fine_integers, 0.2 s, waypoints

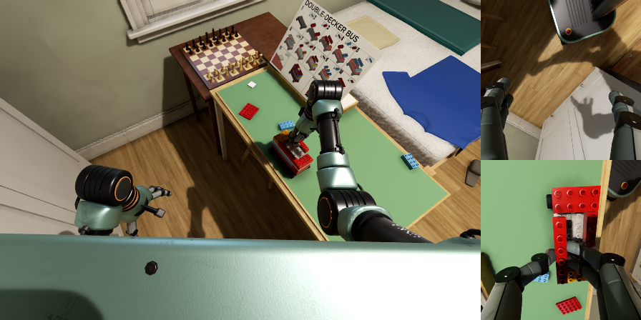R 555 -207 140, 0 5 -100, -56 83 4, 9, tips 0 -13 144, 12 13 146, -12 13 146. L 259 256 197, 0 0 -100, -93 36 1, 126, tips 0 75 145, 12 -74 147, -12 -74 147. Base. Camera 120 -1 816, 46 1 -89, 2 -100 0
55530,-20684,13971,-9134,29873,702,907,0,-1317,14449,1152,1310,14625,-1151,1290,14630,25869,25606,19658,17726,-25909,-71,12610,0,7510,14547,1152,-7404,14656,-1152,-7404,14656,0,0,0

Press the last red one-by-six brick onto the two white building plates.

55330,-20689,12971,-9101,29787,740,0,0,1394,12945,1152,-983,13524,-1151,-992,13547,25869,25571,19675,17731,-25993,-120,12610,0,7513,14545,1152,-7405,14655,-1152,-7405,14655,-42,72,1
